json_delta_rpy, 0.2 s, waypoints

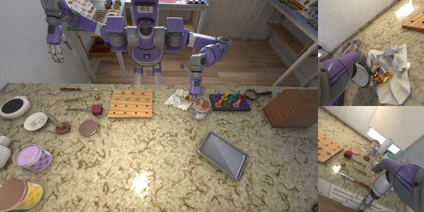R 297 -437 207, 0 0 -100, 99 -12 0, 96, tips 15 -12 123, 21 106 124, 4 106 125, -13 107 122. L 472 260 16, 0 0 -100, -100 5 0, 0, tips 15 -35 125, 16 -58 126, 6 -43 74, -10 -40 66. Base. Camera 1003 16 694, -57 6 -82, 5 100 4

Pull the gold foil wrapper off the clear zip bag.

{"right": {"position": {"x": -0.1, "y": 0.1, "z": -0.2}, "thumb": {"thumb_x": 0.0, "thumb_y": 0.1, "thumb_z": 0.0}}, "left": {"position": {"x": 0.2, "y": 0.4, "z": 0.5}, "grip": 0.00, "thumb": {"thumb_x": 0.1, "thumb_y": -5.0, "thumb_z": 0.0}, "index": {"index_x": 1.0, "index_y": 6.0, "index_z": 0.0}, "middle": {"middle_x": -0.2, "middle_y": -0.1, "middle_z": 0.8}, "ring": {"ring_x": 0.0, "ring_y": 0.0, "ring_z": 0.4}}, "base": {"forward": 0.0, "left": 0.2, "turn_left": 0.0}}
